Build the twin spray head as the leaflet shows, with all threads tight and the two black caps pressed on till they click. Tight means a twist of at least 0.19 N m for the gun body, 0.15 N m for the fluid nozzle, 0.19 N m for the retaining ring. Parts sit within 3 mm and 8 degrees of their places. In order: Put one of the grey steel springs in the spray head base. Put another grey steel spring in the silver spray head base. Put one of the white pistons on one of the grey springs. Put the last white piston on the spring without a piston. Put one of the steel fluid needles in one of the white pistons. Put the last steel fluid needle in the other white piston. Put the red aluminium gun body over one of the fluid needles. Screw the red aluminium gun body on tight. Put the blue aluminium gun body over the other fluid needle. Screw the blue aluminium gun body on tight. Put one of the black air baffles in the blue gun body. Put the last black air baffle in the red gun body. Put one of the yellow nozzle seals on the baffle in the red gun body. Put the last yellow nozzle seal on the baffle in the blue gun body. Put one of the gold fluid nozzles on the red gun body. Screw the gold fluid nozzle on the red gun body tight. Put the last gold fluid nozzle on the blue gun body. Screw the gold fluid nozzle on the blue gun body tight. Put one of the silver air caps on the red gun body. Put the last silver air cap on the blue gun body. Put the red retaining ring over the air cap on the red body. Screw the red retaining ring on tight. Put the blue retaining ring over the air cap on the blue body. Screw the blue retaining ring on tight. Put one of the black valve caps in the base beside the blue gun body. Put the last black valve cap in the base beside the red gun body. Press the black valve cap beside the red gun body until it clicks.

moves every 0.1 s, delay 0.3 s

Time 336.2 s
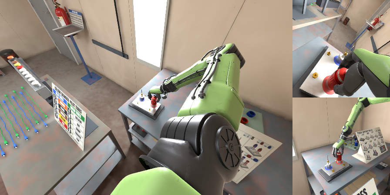C550 R515663380500600499421501561036t514520624i524571625m506572625r490540559e570558338 E448550

R501502500500516500500
R501501500500516500500
R501501499500516500500r500501499
R501501499500515500500
R500501499499515499500
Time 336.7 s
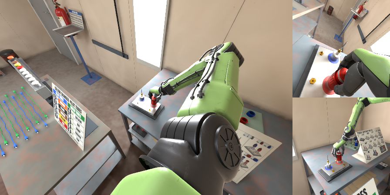C550 R515663381500600499440500580036t514520624i524571625m506571625r490542557e569556339 E448550

R500501499500512499500
R500502499500507500500
Rt502510498i499496499m500496499
Rt501500500i500501500m500499500
R500501500t501498500i500501500m500501500
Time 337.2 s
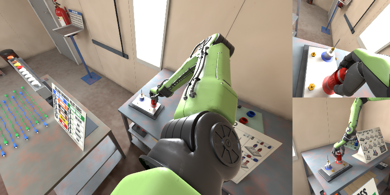C550 R516663380500600499463501593036t514520624i524571625m506572625r490543556e560552344 E448550

Rt501497500i500502500m500502500
Rt500497500i500504500m500504500
Rt500493500i500508500m500508500r500499502
Rt500495500i500507500m500507500r500498506
Rt501497500r500497507
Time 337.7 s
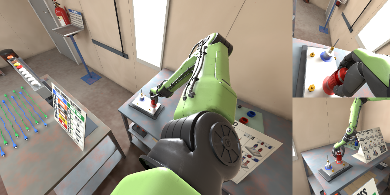C550 R516663380499600499465501594041t514517624i524573625m506573625r490543556e559551344 E448550

R500500500r500498506
Ri499501500r500500504
R500499500500496500500
R500499500500489500500r500500502
R500500500500483500500
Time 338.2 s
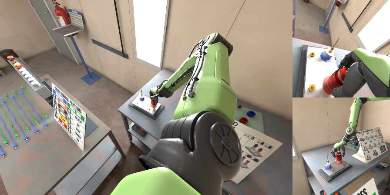C550 R516663380499600499465501594054t515512624i524581625m506581625r490540563e559551344 E448550

R500501500500481500500
R500501500500482500500
R500501500500482500500
R500500500500482500500
R500499500500482501500
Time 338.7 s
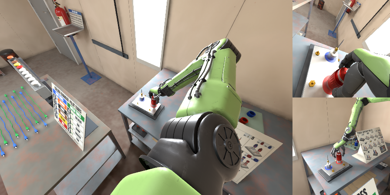C550 R515663380500600499446501584055t515512624i523581625m506581625r490540566e567555340 E448550

R500498500500482501500
R500497500500482500500
R500497500500485500500
hold
hold
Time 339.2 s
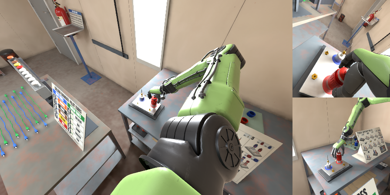C550 R516664380500600499422501563055t515512624i523581625m506581625r490540566e571558338 E448550

hold
hold
R499500500t500505500i500496500m500496500
Rt500506500i500495500m500495500
Ri500495500m500495500
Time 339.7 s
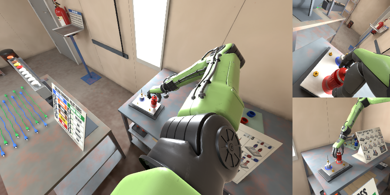C550 R516663380500600499415501552055t515512624i523581625m506581625r490540566e570557338 E448550

Rt500504500i500496500m500495500
Rt500504500i500496500m500495500
Ri500496500m500495500
Rt500498500i500496500m500495500
Rt500502500i500499500m500499500
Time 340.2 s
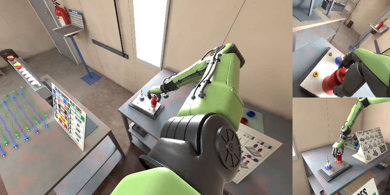C550 R516663380500600499415501552043t515517624i523576625m506575625r490540566e570557338 E448550

Rt501511499i500497500m500496499r500501498
Rt501519497i499494499m500494498r500500497
Rt502520496i499493499m500492497r500500497
Rt502520496i499490498m500490497r500500497
R499500500500501500500m500489497r500500497
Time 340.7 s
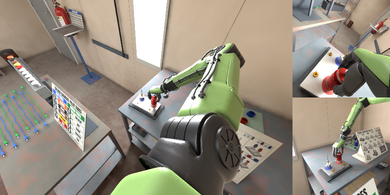C550 R516663380500600499415501552039t515518624i524573625m506572626r490540566e570557338 E448550

R499501500500506500500r500500497
R499503500500511500500r500500497
R499503500500515500500
R500503499500516500500m500491497r500501497
R500503500500516500500
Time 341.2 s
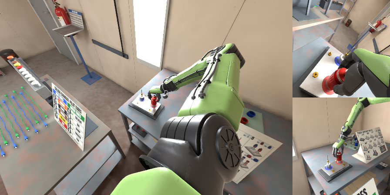C550 R515663380500600499418501557037t515520625i524572625m506571625r490540560e570557338 E448550

R501503500500515500500
R501502499500515500500i499493499r500501499
R501501499500516500500
R501501499499516500500t505521496r500502499
R501501499499516500500
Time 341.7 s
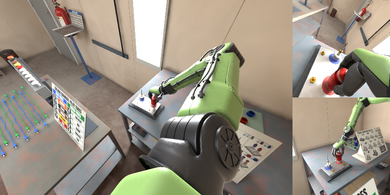C550 R515663381499600499436500577037t513519624i523571625m506570625r490541557e569557339 E448550

R500501499500516499500
R499501499500514499500
R499502499500509500500
Rt503516497i499494499m499493498
Rt501505500i500498500m500498500
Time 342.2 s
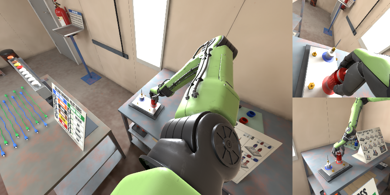C550 R516663381500600499457501590037t515519625i523572625m506571625r490543555e563553342 E448550

Rt500499500i500501500m500501500
Rt500498500i500502500m501502500
Rt501497500i500503500m500503500
Rt501496500i500504500m500504500
Rt501493500i500508500m500508500r500498504
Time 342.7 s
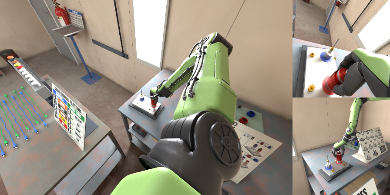C550 R516663380499600499465501594040t514518625i523573625m506572625r490544555e559551344 E448550

Rt500496500r500497506
Rt500498500r500498507
Rr500499506
R500500500500499500500
R500499500500493500500r500500503
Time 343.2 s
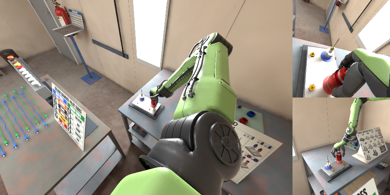C550 R516664380500600499465501594055t515511625i523581625m506581625r490541560e559551344 E448550

R500499500500486500500
R501500500500482500500r500500501
R501502500501481500500
R500502500501482501500
R499501500500482501500
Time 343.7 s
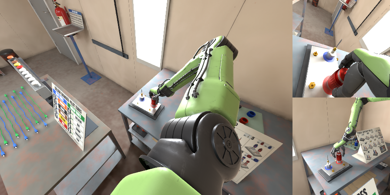C550 R516663380500600499453501588055t514511625i523582625m506582625r490541566e564553342 E448550

R499499500500482500500
R500498500500482500500
R500497500500482500500
R500497500500483500500
R500498500500489500500
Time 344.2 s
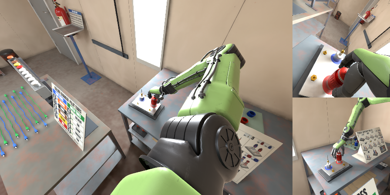C550 R515664380500600499426501568055t514511625i523582625m506582625r490540566e570558338 E448550

hold
hold
R500499499
hold
hold
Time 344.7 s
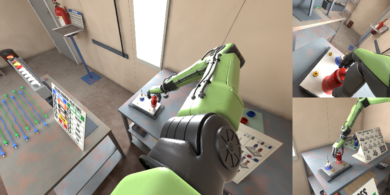C550 R516663380500600499415501552055t514511625i523582625m506582625r490540566e570557338 E448550

hold
R500501499
hold
hold
hold
Rt501505500i500495500m500495500
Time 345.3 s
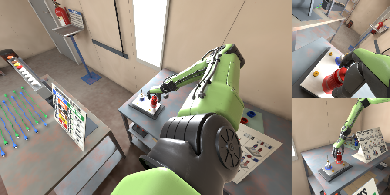C550 R516663380500600499415501552055t514511625i523582625m506582625r490540566e570557338 E448550

hold
Rt500505500i500495500m500495500
Rt500504500i500495500m500495500
Rt500504500i500495500m500495500
Rt500504500i500495500m500495500
Rt500505500i500499500m500501500
